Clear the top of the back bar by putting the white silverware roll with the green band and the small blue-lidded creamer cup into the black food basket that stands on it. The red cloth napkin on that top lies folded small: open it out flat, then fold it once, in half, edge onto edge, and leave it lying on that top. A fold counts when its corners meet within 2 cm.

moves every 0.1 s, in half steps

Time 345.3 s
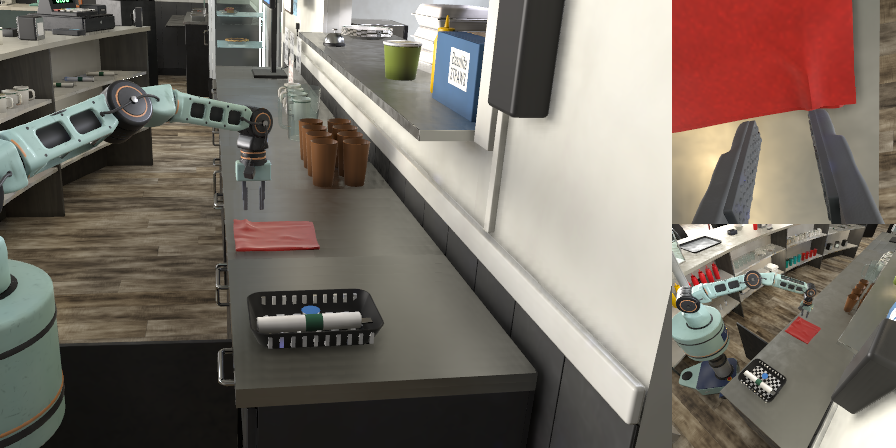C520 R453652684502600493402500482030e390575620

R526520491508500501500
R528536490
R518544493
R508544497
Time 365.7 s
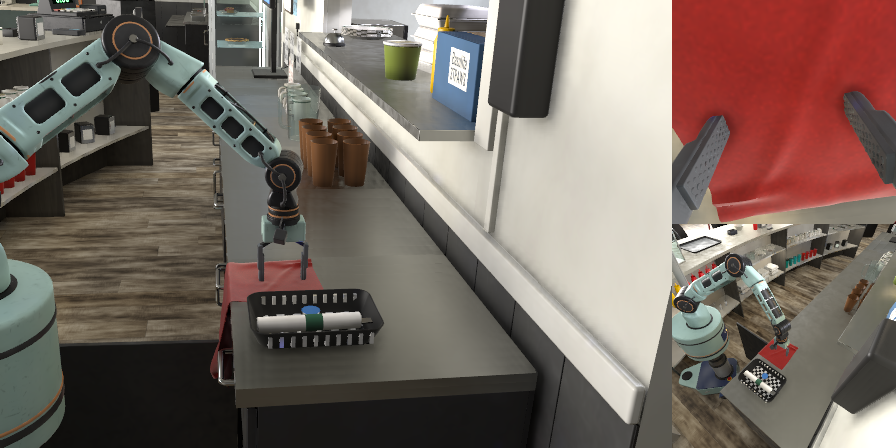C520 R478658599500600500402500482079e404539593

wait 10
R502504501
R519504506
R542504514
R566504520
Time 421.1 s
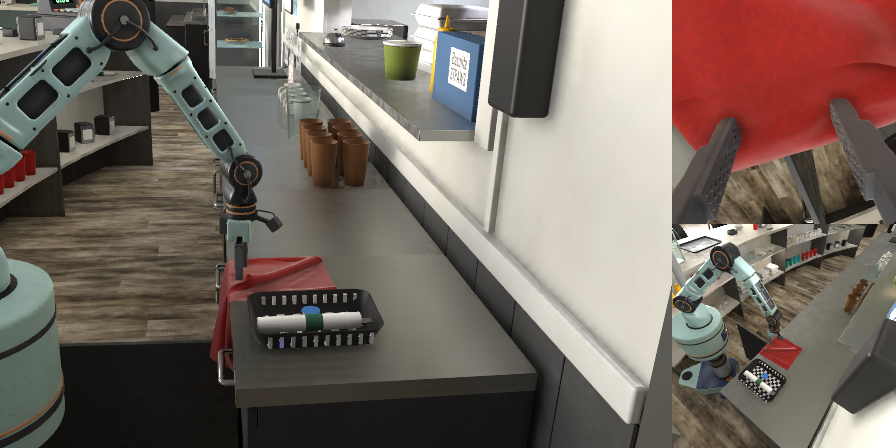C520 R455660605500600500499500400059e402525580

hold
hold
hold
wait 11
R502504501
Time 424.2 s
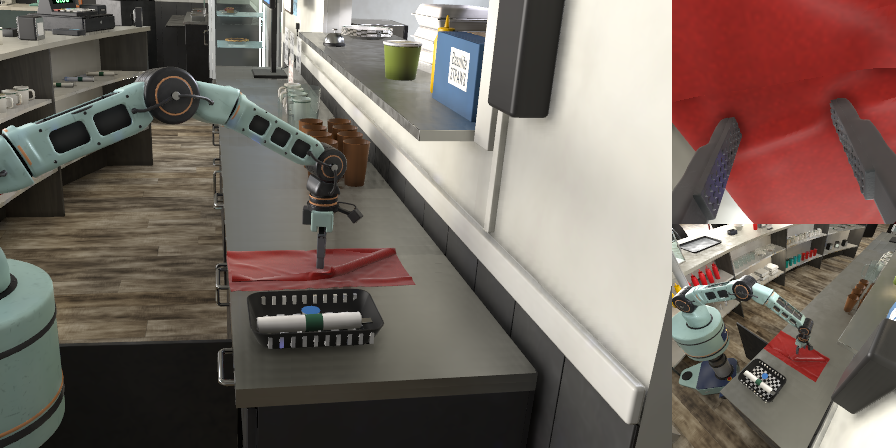C520 R499660626499600500497500400059e422559586

R532504527
R517504516
hold
hold
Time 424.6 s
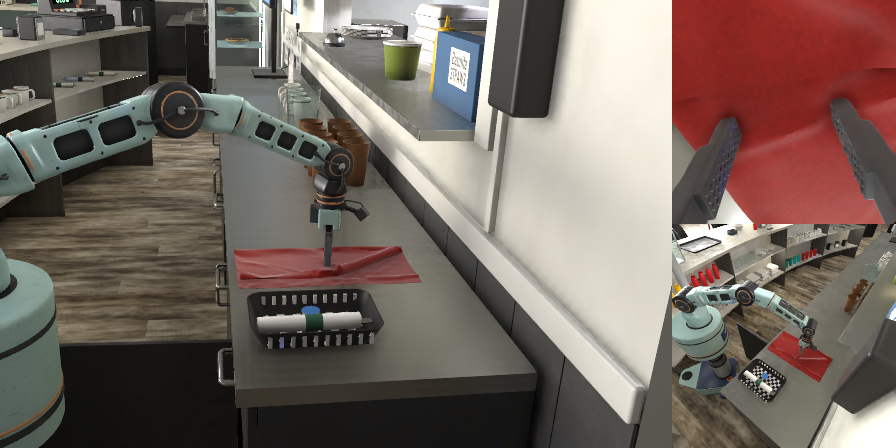C520 R502660628500600500498500400059e424566587

hold
R500504500
R500504500500496500500
R500504504500482500500
R499504508500466500500
R499504513500448500500
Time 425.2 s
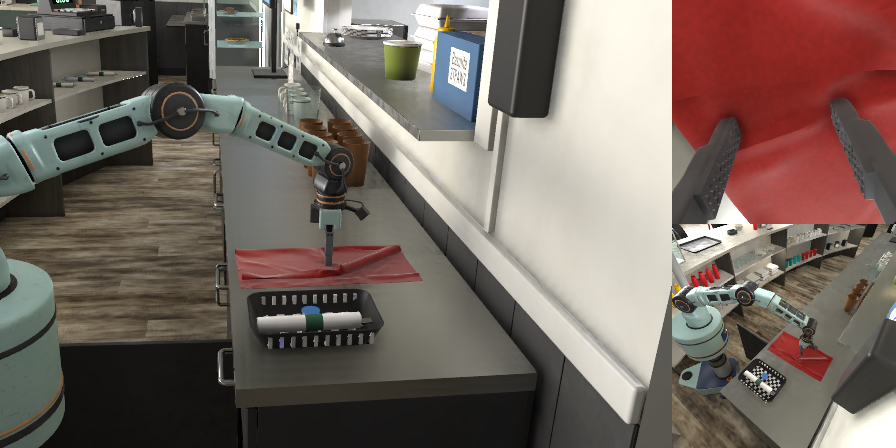C520 R502660629500600500505500400059e424566587

R498504514500436500500
R498504514500430500500
R497504512500426500500
R498504510500426500500
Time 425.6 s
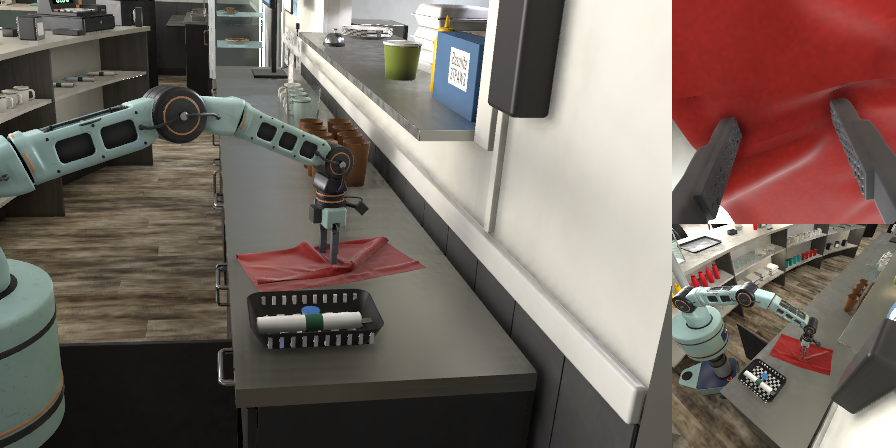C520 R502660631500600500541500409059e425568586

R498504510500426500500
R497504507500426500500
R498504506500424500500
R497504503500424500500
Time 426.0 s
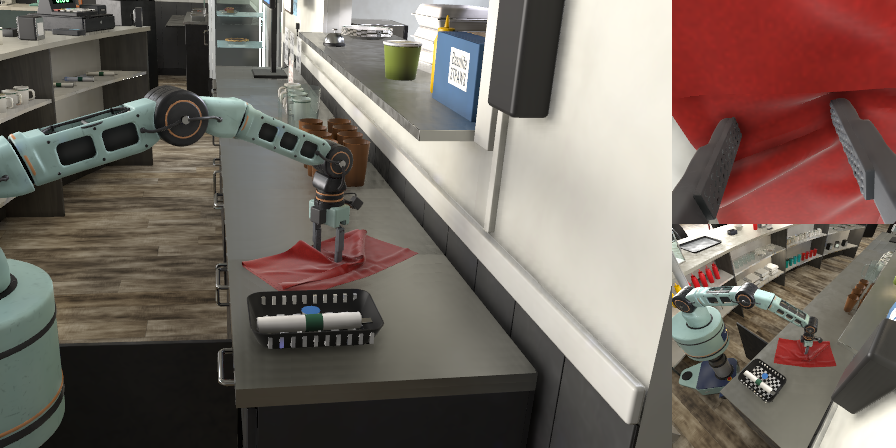C520 R501660633500600500575500434059e426568585

R497504501500424500500
R498504499500426500500
R498504499500426500500
R497504497500426500500
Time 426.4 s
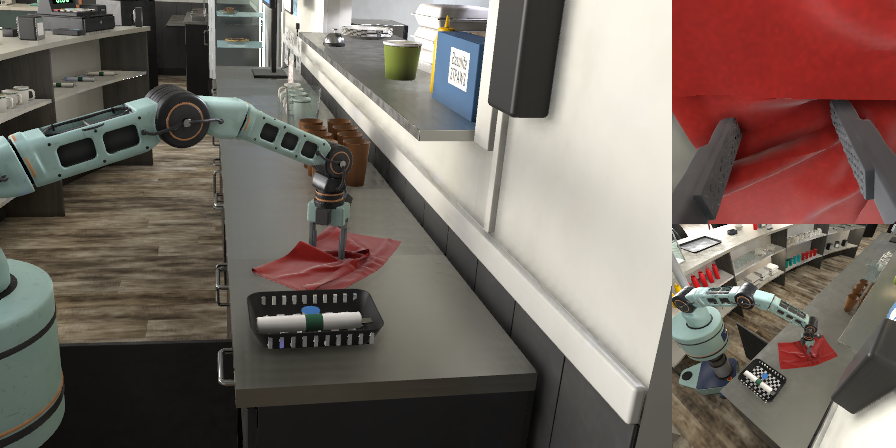C520 R501660633500600500596500471059e427568583

R495504496500424500500
R496504494498424499500
R494504493498424499500
R493504491498426499500
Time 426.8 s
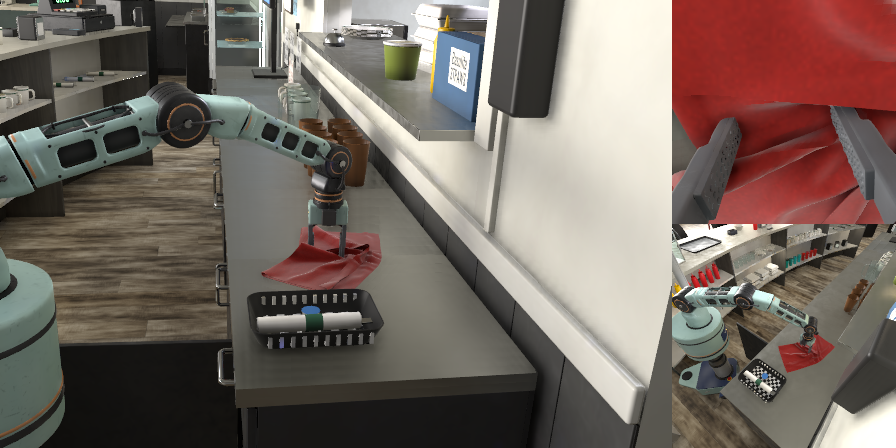C520 R501660632500600500599500513059e428567582

R490504487500426500500
R490504483500426500500
R488504482500424500500
R484504478500424500500
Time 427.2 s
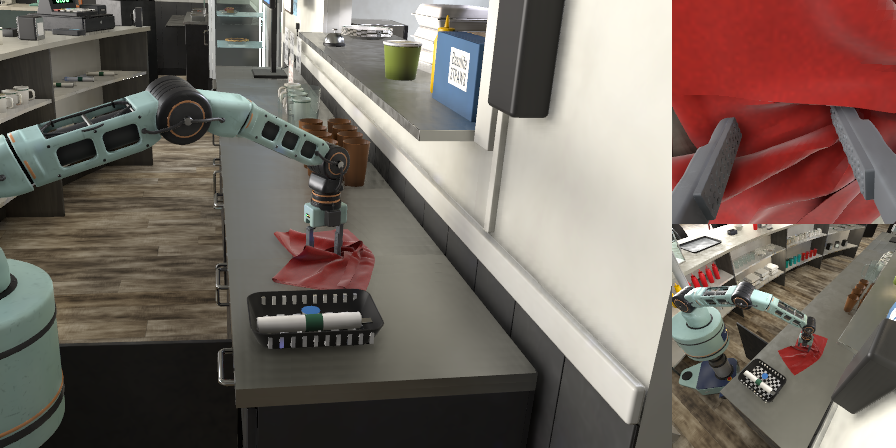C520 R499660630500600500585500552059e429564578

R481504474500426500500
R477504473500426500500
R474504469498426499500
R464504463500424500500
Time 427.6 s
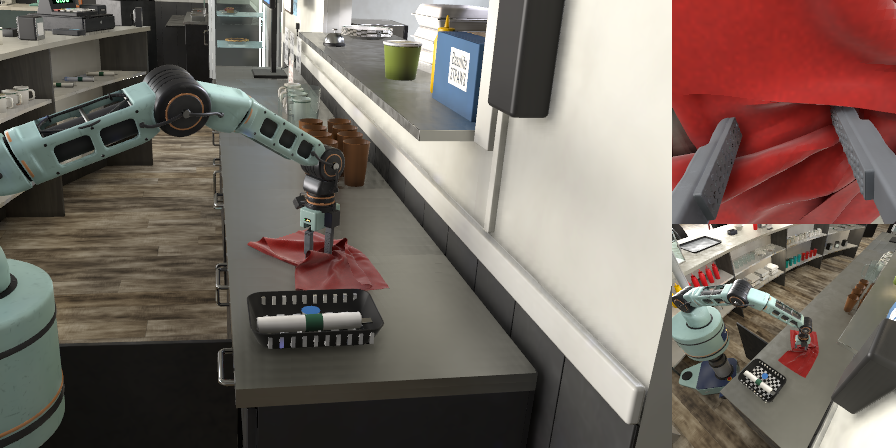C520 R496660626500600500557500582059e429558573

R452504455500424500500
R437504449500424500500
R424504449500428500500
R413504454500444500500
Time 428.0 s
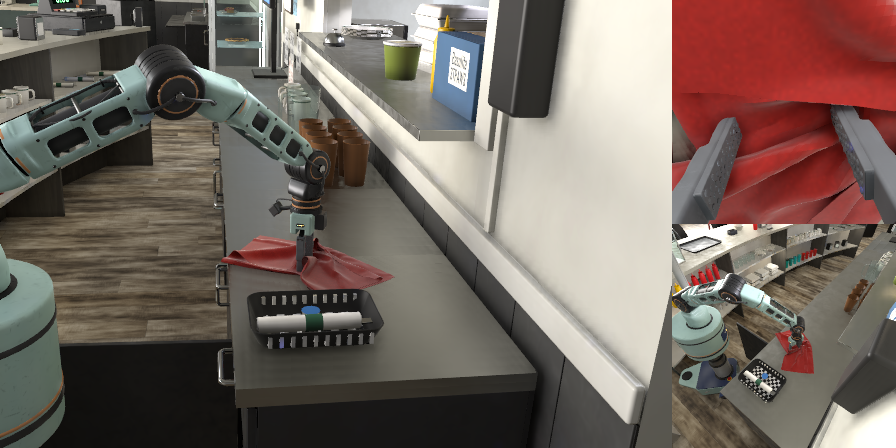C520 R487660618500600500518500598059e428548565

R405504459500464500500
R400504465
R397504471
R396504474
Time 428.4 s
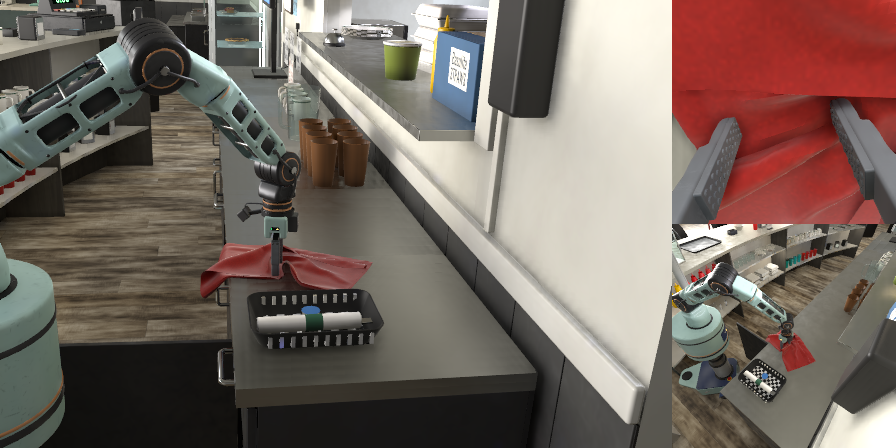C520 R472660612501600500502500600059e423537561

R399504476499498502500
R408506480
R424506484
R450504489
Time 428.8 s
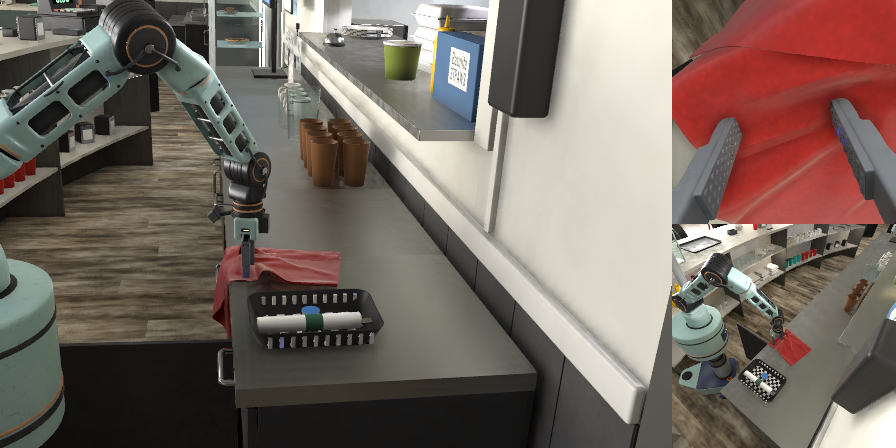C520 R457660609501600500501500600059e417529560

R473504493
hold
hold
hold
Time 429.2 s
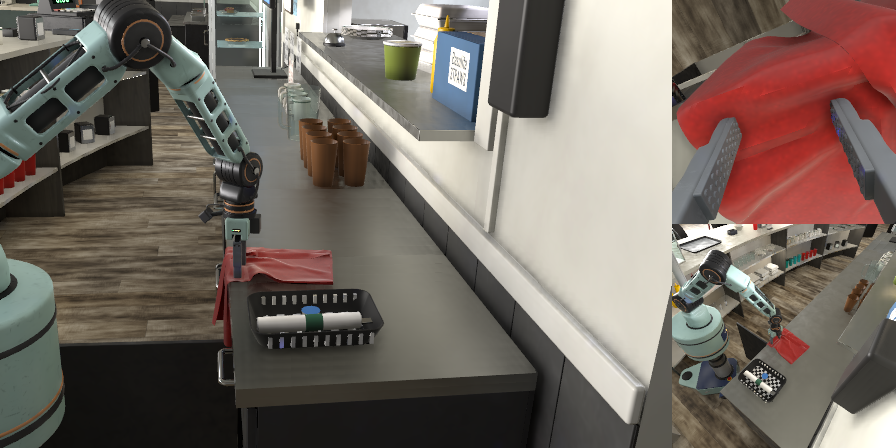C520 R454660608500600500501500600059e415527560

hold
hold
hold
hold
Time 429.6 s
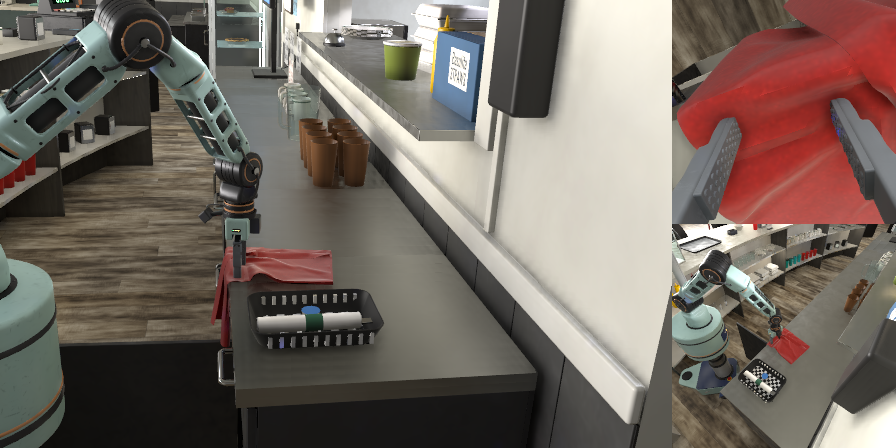C520 R454660608500600500501500600059e415527560

hold
hold
hold
hold
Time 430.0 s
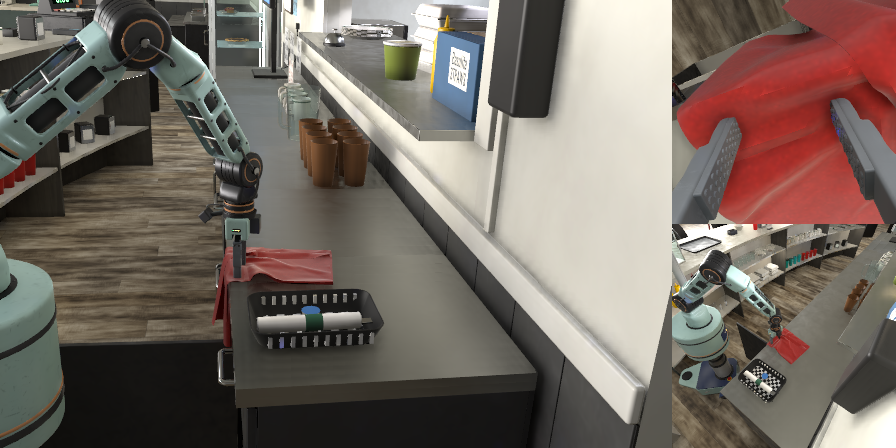C520 R454660608500600500501500600059e415527560

hold
hold
hold
hold
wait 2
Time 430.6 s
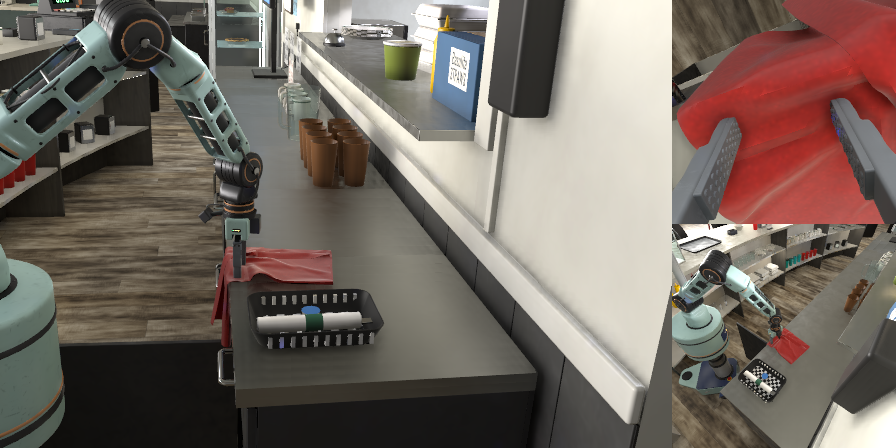C520 R454660608500600500501500600059e415527560

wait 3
R503504499500502500500
R516504498500512500500
R537504496500522500500
R555504498499526502500
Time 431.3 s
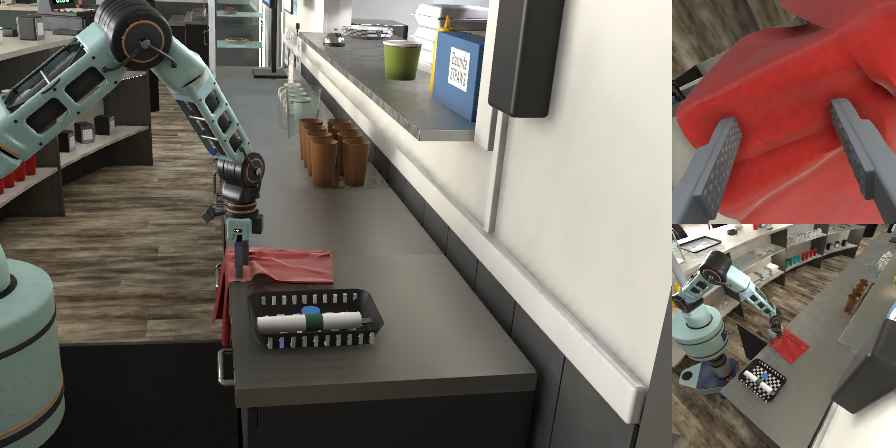C520 R456660608500600500507500600059e416528560

R567504501500522500500
R572504505500516500500
R572504510500512500500
R573504512
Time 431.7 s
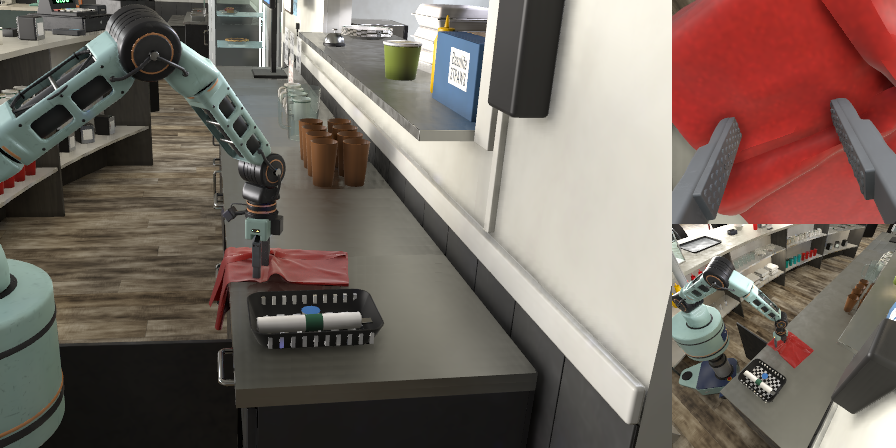C520 R467660609500600500517500598059e420533560

R574504515500506500500
R573504517
R573504517
R571504518
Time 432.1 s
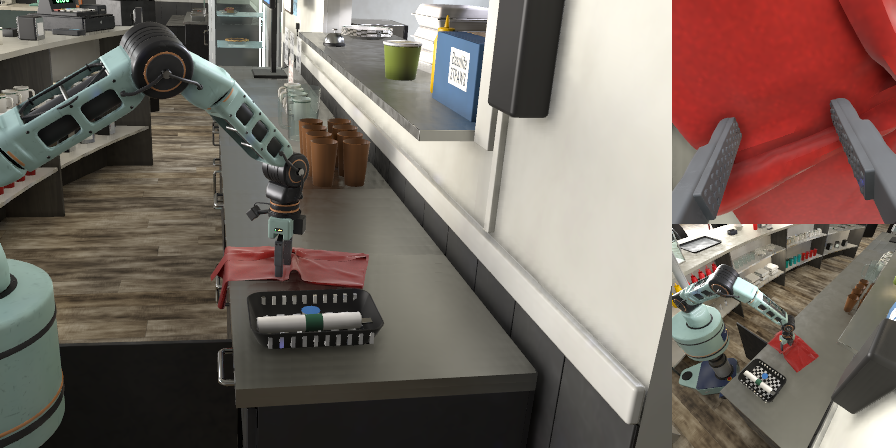C520 R479660611499600500520500598059e425540561

R570504520
R569504521
R569504521
R566504520
